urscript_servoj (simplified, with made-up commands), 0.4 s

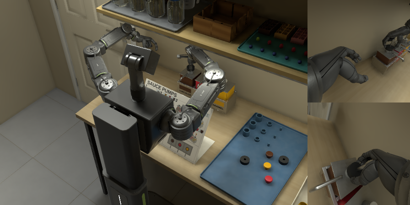R joints 98 2 -97 63 81 -56 34, 624 106 196, -1 -1 -100, 84 54 -1, 39, tips 11 12 104, 20 64 105, 5 63 105, -8 34 50, -18 33 45. L joints 99 66 -98 67 139 -63 -11, 580 358 243, -16 -62 -77, -97 26 0, 49, tips 13 -8 104, 20 -70 106, 5 -70 106, -8 -34 55, -18 -33 50. Torso joints 734. Base. Camera -767 -805 1391, 56 50 -66, 62 -78 -6
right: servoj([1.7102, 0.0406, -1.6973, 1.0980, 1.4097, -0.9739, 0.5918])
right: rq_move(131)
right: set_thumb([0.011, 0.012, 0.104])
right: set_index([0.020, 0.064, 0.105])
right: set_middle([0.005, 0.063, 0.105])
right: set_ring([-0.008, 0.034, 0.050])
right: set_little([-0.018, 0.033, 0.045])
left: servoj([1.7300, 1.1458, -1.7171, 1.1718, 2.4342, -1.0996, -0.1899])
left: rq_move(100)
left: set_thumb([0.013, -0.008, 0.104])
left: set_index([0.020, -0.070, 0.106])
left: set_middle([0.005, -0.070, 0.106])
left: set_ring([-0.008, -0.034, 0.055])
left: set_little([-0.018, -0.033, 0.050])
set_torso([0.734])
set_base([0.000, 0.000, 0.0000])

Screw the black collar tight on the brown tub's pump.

right: servoj([1.7121, -0.0704, -1.6965, 1.0651, 1.1584, -1.2504, 1.2147])
right: rq_move(178)
right: set_thumb([0.015, 0.026, 0.102])
right: set_index([0.019, 0.057, 0.104])
right: set_middle([0.005, 0.057, 0.103])
right: set_ring([-0.008, 0.034, 0.049])
right: set_little([-0.018, 0.034, 0.044])
left: servoj([1.7271, 1.1467, -1.7177, 1.1748, 2.4341, -1.0951, -0.1910])
left: rq_move(101)
left: set_thumb([0.013, -0.008, 0.105])
left: set_middle([0.005, -0.070, 0.105])
left: set_little([-0.018, -0.032, 0.050])
set_torso([0.735])
set_base([0.000, 0.000, 0.0002])
